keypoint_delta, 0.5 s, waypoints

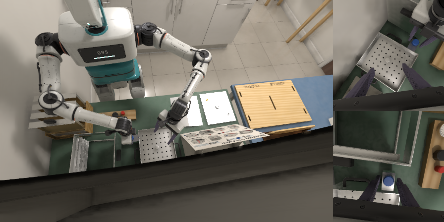R -148 972 223, 0 100 1, -9 -1 100, 54. L 44 863 211, -23 94 -26, -75 0 66, 90. Base. Camera 1056, 7 92 39, 100 -8 0

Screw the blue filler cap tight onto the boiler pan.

R500500500523500506477500494 L500500500 B500500500
